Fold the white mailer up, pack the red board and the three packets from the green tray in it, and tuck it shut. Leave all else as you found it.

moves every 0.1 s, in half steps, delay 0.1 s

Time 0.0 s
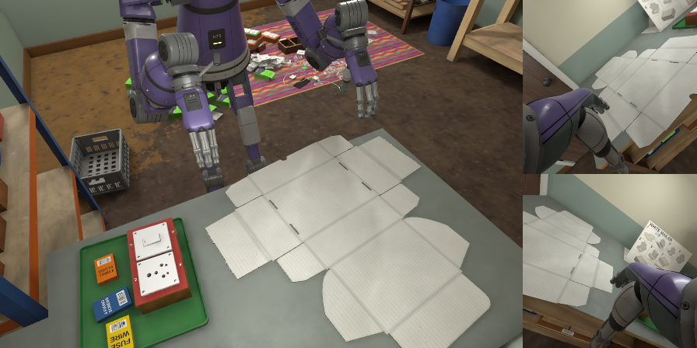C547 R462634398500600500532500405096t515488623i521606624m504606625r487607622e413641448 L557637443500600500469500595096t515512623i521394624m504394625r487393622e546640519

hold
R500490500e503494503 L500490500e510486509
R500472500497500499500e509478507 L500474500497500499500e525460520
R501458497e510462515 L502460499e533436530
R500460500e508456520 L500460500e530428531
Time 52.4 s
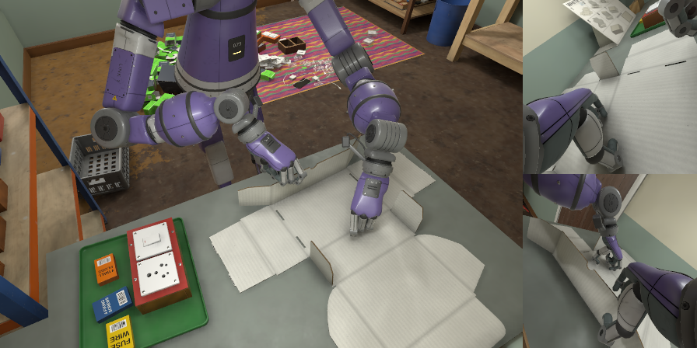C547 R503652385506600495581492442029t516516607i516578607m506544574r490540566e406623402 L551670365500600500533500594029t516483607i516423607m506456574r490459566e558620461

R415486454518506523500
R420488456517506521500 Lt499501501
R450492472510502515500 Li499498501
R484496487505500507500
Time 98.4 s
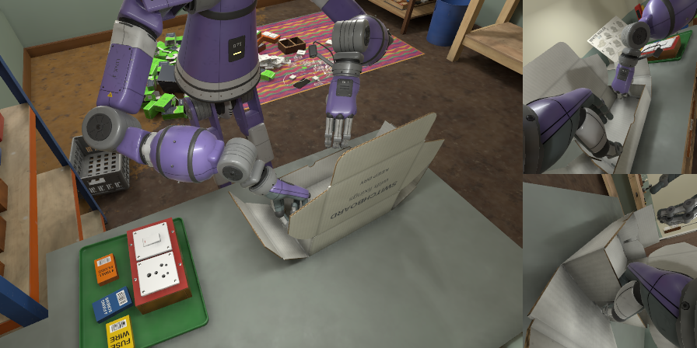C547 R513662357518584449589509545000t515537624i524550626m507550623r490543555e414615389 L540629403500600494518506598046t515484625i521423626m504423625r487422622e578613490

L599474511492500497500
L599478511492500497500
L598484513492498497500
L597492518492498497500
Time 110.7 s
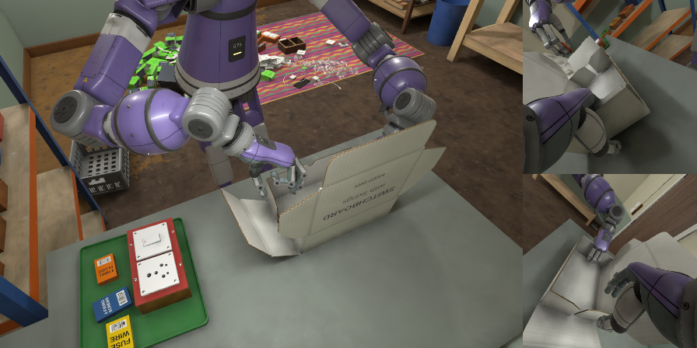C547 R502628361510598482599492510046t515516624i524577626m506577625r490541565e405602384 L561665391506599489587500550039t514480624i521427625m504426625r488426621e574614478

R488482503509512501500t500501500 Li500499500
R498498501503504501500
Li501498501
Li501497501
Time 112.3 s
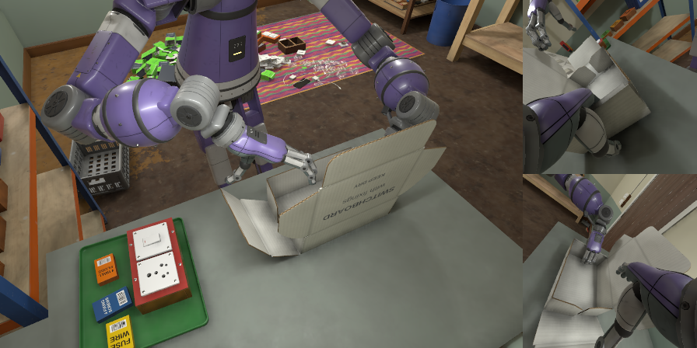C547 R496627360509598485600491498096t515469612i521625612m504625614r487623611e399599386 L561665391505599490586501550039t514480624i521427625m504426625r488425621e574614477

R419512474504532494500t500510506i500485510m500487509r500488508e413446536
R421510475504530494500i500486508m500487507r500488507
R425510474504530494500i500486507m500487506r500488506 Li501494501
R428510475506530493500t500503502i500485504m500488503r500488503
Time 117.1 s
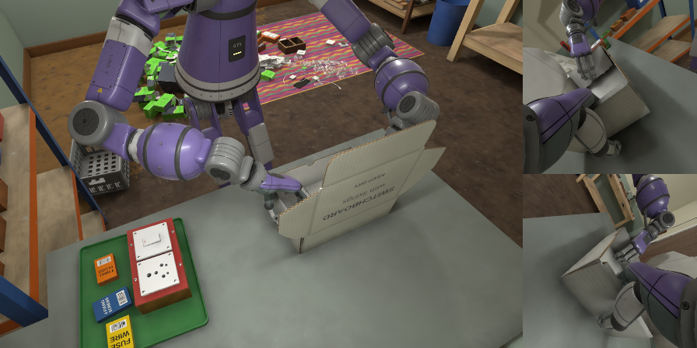C547 R510660363523589460589497545040t515520624i521577625m504573625r487574622e408612389 L561665391504599491586501550040t514480624i521425625m504426625r488425621e574614477

R490508497496502501500t500504500m500499500r500495500
R490508495496502501500t500504500r500495500
R490506495t500504500r500495500 L498510501i501495501
R490508495497502503500t500504500r500495500
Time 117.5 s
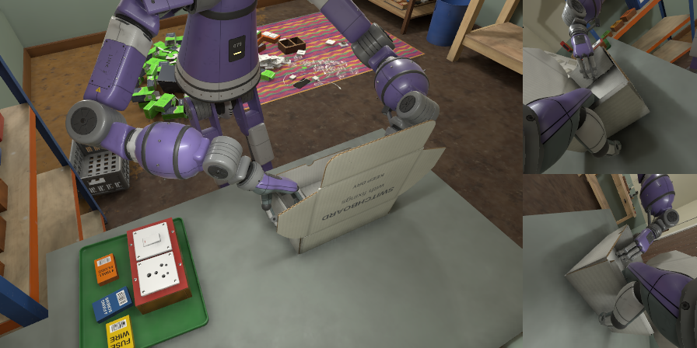C547 R508661363522587457590499544036t515524624i521577625m504573626r487569622e406612390 L561665391504599491586501550040t514480624i521424626m504426625r488425621e574614477

R491508495t500504500i499500500m500499500r500499500
Rt500504500 Li501498500
Rt500504500r500500499
Rt500504500 Li501500500
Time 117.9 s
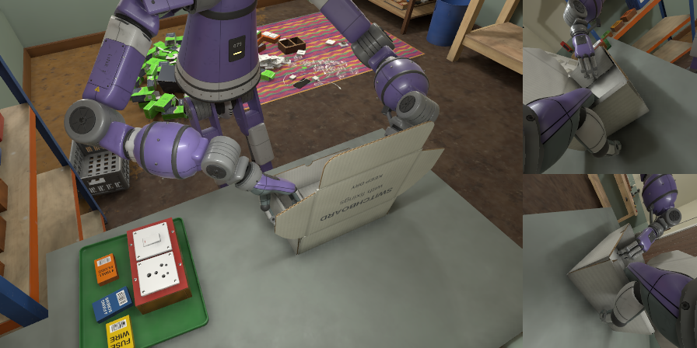C547 R507662362521587456590500543032t515529624i521578625m504574626r487569622e406612391 L561665391504599491586501550041t514480624i521422626m504426625r488425621e573614477

Rt500504500
Rt500499500r501501500 Li500501500
Rt501512496i500492499m500495499r501499500 Li500502500
Rt502525490i500484497m501490497r501497499
Rt504535483i500478495m501487496r500495499 Li500503500
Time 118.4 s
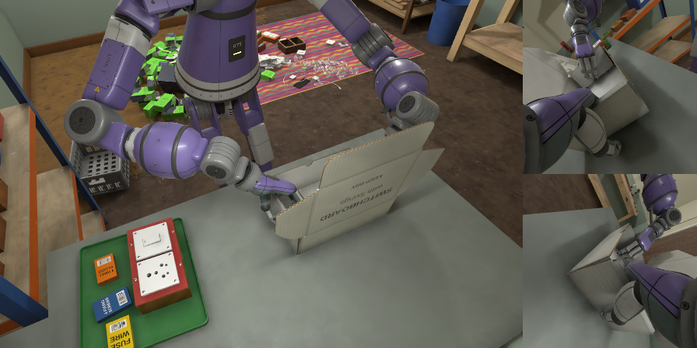C547 R506662362521587456590500543025t515534623i521575625m504572625r488569621e405612391 L561665391504599491586501550041t514480624i521423625m504426625r488425621e573614477

Rt504532485
Rm500489497r500495499 Li500502500
Rt505524488i499484495m500489496r500493498
Rm500489496
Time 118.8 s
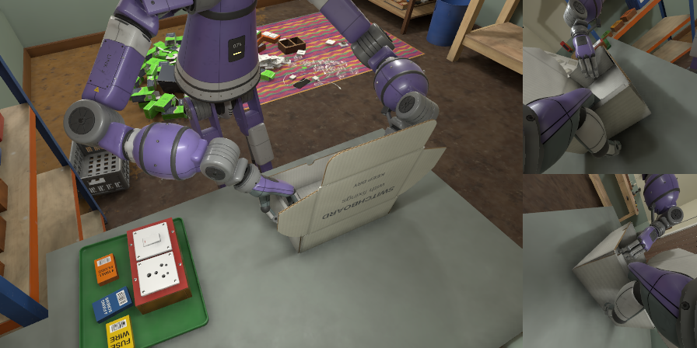C547 R506663362520587456590501543011t514542621i521569624m504568625r488567621e405612391 L561665391504599491586501550039t514480624i521428625m504426625r488425621e573614477

Rt505524488i499485495m500489496
Rr501494499 Li501498501
Ri500486496
Rt506525488i500487496 Li501497501
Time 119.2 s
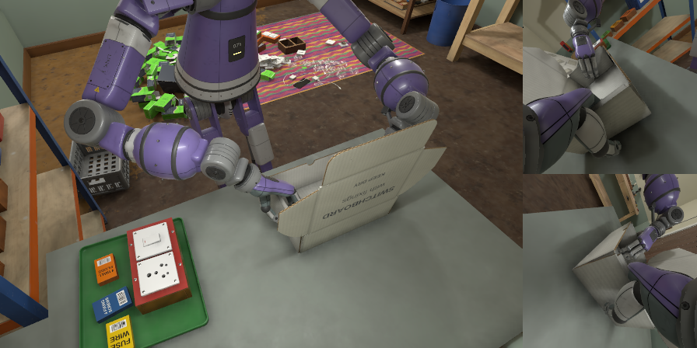C547 R506663362520588456590501543009t514542621i521566624m504565624r488564621e406612391 L561665391504599491586501550039t514480624i521428625m504426625r488425621e573614477

Rt506526488i500487496r500493498
Ri499487496m500491497 Li500496501
Li500495501
Rr501493498
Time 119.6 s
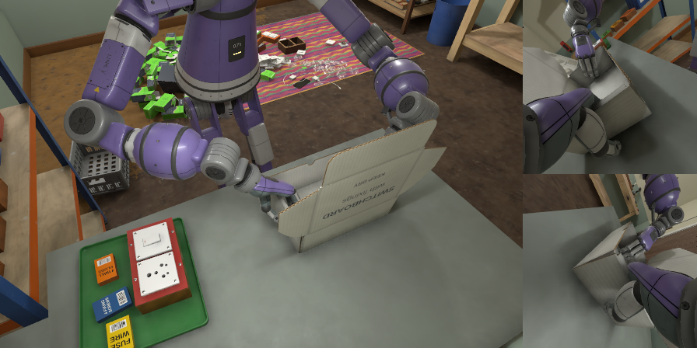C547 R506663362520588456590501543007t515543622i521564624m504564624r487563621e406612391 L561665391504599491586501550039t514480624i521428625m504426625r488425621e573614477

R504500500t505521490i499490497m501493497
R504510500t505517493i500493498m501494498r501494498 Li500494501
R504518500t505513495i500495499m500495498r500495498
R504524500t504512496i500496499m500496499
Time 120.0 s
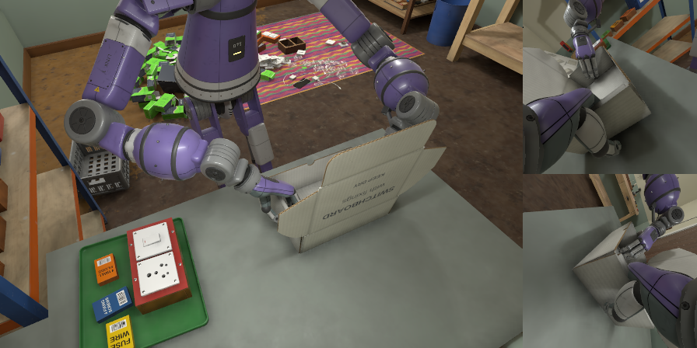C547 R506663362521587455590501543007t515542622i521564624m504564624r488563621e406612391 L561665391505599491586501550039t514480624i521427625m504426625r488425621e573614477

R504528500t504511496i499498499m500497499 Li501494501
R503532501t502513495i500498499m500499499r500500501 Li501493501
R503538501t502513495
R500542500t502513495r500501501
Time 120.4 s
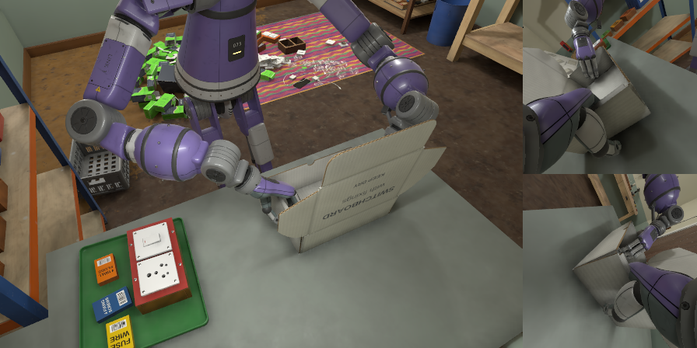C547 R506664362520587456591500542007t514540623i521562623m504562623r488562621e406612391 L561665391505599491586501550039t514480624i520427625m504426625r488425621e573614477

R500544500t503513495r500502500
R500544500t503512495i500501500 Li502493500
Rm500500501r500501500
Rr500499500 Li502493500
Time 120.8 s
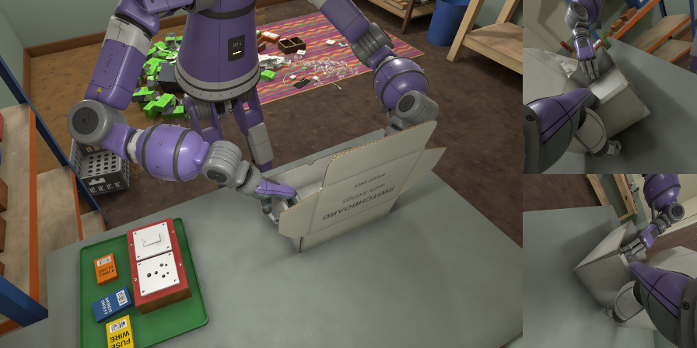C547 R506665362520588457591500542008t513539622i521562623m504562623r488564621e407613391 L561665391505599490586501551039t514480624i521426625m504426625r488425621e573614477

Rt504513496 Li502493501
hold
R502502495500500500500 L502502495500500500500
Rr500501500
Rt504513496i500498500m500498499r500498500
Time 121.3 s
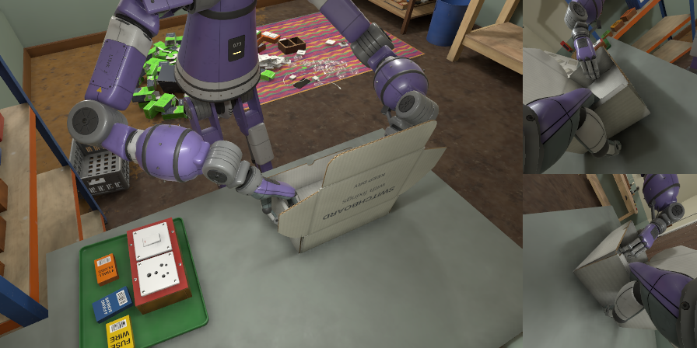C547 R506665362517590460591501541007t513541622i521563623m504563624r488563621e407613390 L561665391504599490586502551040t514480624i522424625m504426625r488425621e574614477

Rt502512496r500498500 Li499496501
Rm500497499 Li499498501
R503510503497498497500t501512495i500498500m500497499r500498499 Li499500500
R505518507493496494500t501513495 Lt501501500i499501500
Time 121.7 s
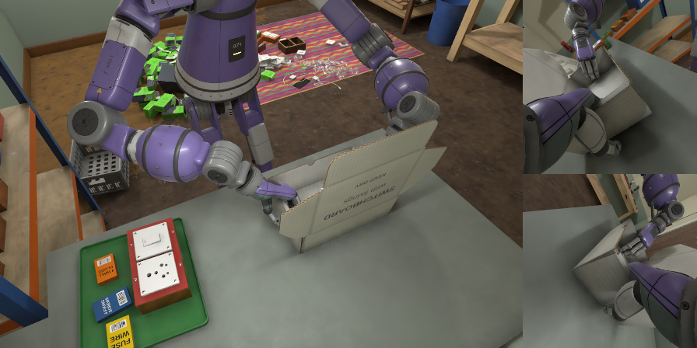C547 R506664361518589458591501541006t514541623i521562623m504562624r488562622e407613390 L561665391504599490586501550042t514480624i522421626m504426625r488425621e574614477

R504524509493494494500 Li499502500
R503530507 Li499502500
R500536506t503514495m500498500 Li499502500
R498542505t503514495 Li500503499
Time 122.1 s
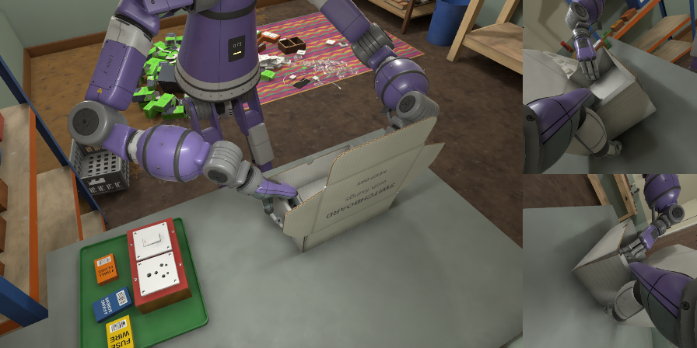C547 R507665362521588456591500542006t514540623i521561623m504561624r488562621e407613391 L561665391504599490586501550042t515481624i521422626m504426625r488425621e573614477

R498544505495496498500
Li500504499
Li500503500
hold
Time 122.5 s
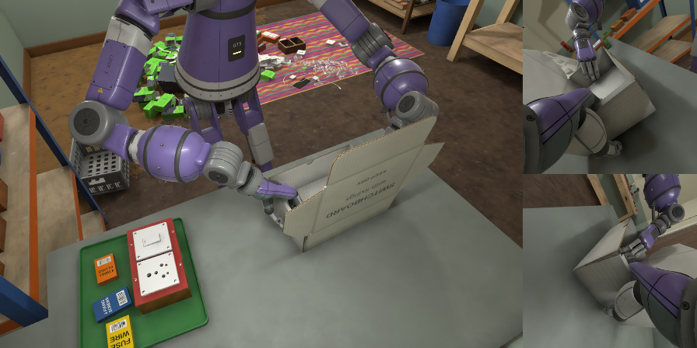C547 R507665362520588457591500542006t513540623i521561623m504561624r488561621e407613391 L561665391504599490586501551041t515481624i521424625m504426625r488425621e573614477

L504504499i500503500
L504504499i500503500
Li500504500
R498536505 L504502499
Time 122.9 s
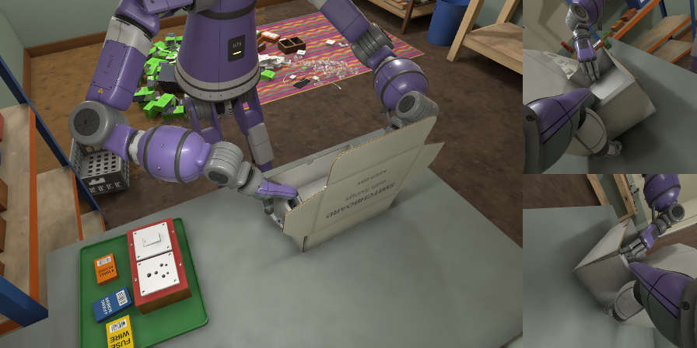C547 R507665362520588457591500542006t513540623i521560623m504561624r488561621e407613391 L561665391504599490586502551041t515481624i521424626m504426625r488425621e573614477

R498518505 L504496499
R498508505 L504494500502498499500
R503506503493492494500 L502494506500496500500
R507506502493490494500 L501496513500494500500i500499499
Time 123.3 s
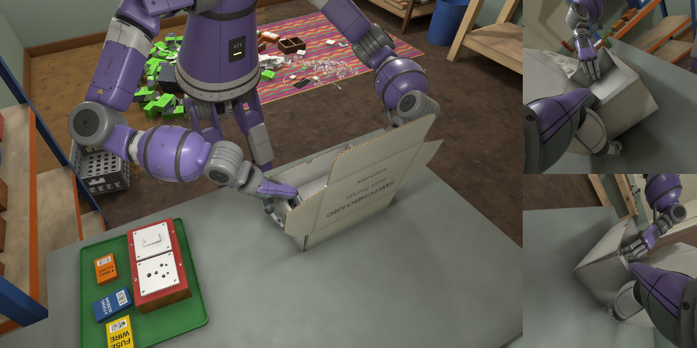C547 R508665362521588457590500544006t513541623i521562624m504562625r487563621e407613391 L562664391504599491586501552039t515481624i521428626m504426625r488425621e574614478

R510506498494490496500i500497499m500496498 L500500515500492500500i500498500
R512506497497490497500t502513495 L501502513500490500500
R513506495497490497500 L502502510500490500500
R511506496497492497500t501513495 L500502511500492500500
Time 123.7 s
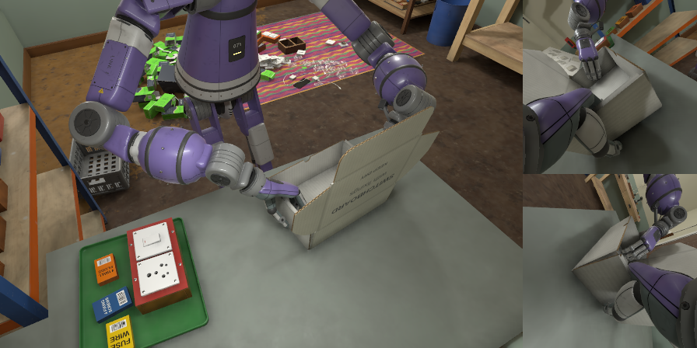C547 R510665362525587458586500551005t515541623i521561624m504562624r488563621e409612389 L562664394505599491582501557040t515481624i521426626m504426625r488425621e575615483

hold
hold
Rt500513495
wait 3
L502506499
